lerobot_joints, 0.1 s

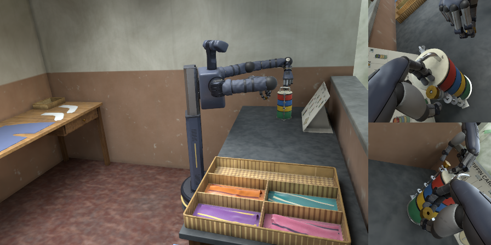R joints 93 11 -98 115 38 -76 89, 470 113 962, 22 11 -97, 87 42 25, 16, tips 14 31 124, 24 62 125, 7 62 125, -10 43 56, -22 42 51. L joints 94 22 -87 35 126 -96 -88, 644 183 1006, -1 0 -100, 27 96 0, 42, tips 15 -18 124, 24 -75 125, 6 -75 125, -10 -41 62, -21 -40 57. Torso joints 650. Base. Camera -105 -2141 1630, -4 94 -34, 100 1 -8
{"right_j1.pos": 93.5, "right_j2.pos": 11.2, "right_j3.pos": -97.7, "right_j4.pos": 115.4, "right_j5.pos": 38.1, "right_j6.pos": -75.7, "right_j7.pos": 89.0, "right_grip.pos": 17, "right_thumb_x.pos": 14.2, "right_thumb_y.pos": 31.0, "right_thumb_z.pos": 124.2, "right_index_x.pos": 23.9, "right_index_y.pos": 62.1, "right_index_z.pos": 124.7, "right_middle_x.pos": 6.6, "right_middle_y.pos": 62.2, "right_middle_z.pos": 125.0, "right_ring_x.pos": -10.1, "right_ring_y.pos": 42.9, "right_ring_z.pos": 55.8, "right_little_x.pos": -21.8, "right_little_y.pos": 41.6, "right_little_z.pos": 50.9, "left_j1.pos": 93.7, "left_j2.pos": 22.0, "left_j3.pos": -86.8, "left_j4.pos": 35.2, "left_j5.pos": 125.6, "left_j6.pos": -96.2, "left_j7.pos": -88.1, "left_grip.pos": 44, "left_thumb_x.pos": 14.8, "left_thumb_y.pos": -17.8, "left_thumb_z.pos": 124.3, "left_index_x.pos": 23.8, "left_index_y.pos": -74.7, "left_index_z.pos": 125.3, "left_middle_x.pos": 5.7, "left_middle_y.pos": -74.7, "left_middle_z.pos": 125.2, "left_ring_x.pos": -10.1, "left_ring_y.pos": -40.8, "left_ring_z.pos": 61.7, "left_little_x.pos": -21.4, "left_little_y.pos": -39.7, "left_little_z.pos": 56.6, "t1.pos": 650.1, "forward.pos": 0.0, "left.pos": 0.0, "turn_left.pos": 0.0}

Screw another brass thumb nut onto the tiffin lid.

{"right_j1.pos": 93.5, "right_j2.pos": 11.0, "right_j3.pos": -97.7, "right_j4.pos": 115.3, "right_j5.pos": 38.1, "right_j6.pos": -75.8, "right_j7.pos": 89.1, "right_grip.pos": 1, "right_thumb_x.pos": 17.4, "right_thumb_y.pos": 51.2, "right_thumb_z.pos": 117.1, "right_index_x.pos": 21.4, "right_index_y.pos": 49.4, "right_index_z.pos": 119.9, "right_middle_x.pos": 6.5, "right_middle_y.pos": 54.6, "right_middle_z.pos": 121.7, "right_ring_x.pos": -10.1, "right_ring_y.pos": 43.6, "right_ring_z.pos": 55.2, "right_little_x.pos": -21.2, "right_little_y.pos": 41.2, "right_little_z.pos": 51.4, "left_j1.pos": 93.6, "left_j2.pos": 29.6, "left_j3.pos": -86.3, "left_j4.pos": 49.0, "left_j5.pos": 123.9, "left_j6.pos": -85.1, "left_j7.pos": -72.0, "left_grip.pos": 44, "left_thumb_x.pos": 14.5, "left_thumb_y.pos": -18.0, "left_thumb_z.pos": 124.4, "left_index_x.pos": 23.3, "left_index_y.pos": -75.1, "left_index_z.pos": 125.3, "left_middle_x.pos": 5.7, "left_middle_y.pos": -74.8, "left_middle_z.pos": 125.2, "left_ring_x.pos": -10.1, "left_ring_y.pos": -40.7, "left_ring_z.pos": 63.4, "left_little_x.pos": -21.4, "left_little_y.pos": -39.7, "left_little_z.pos": 58.3, "t1.pos": 650.1, "forward.pos": 0.0, "left.pos": 0.0, "turn_left.pos": 0.0}
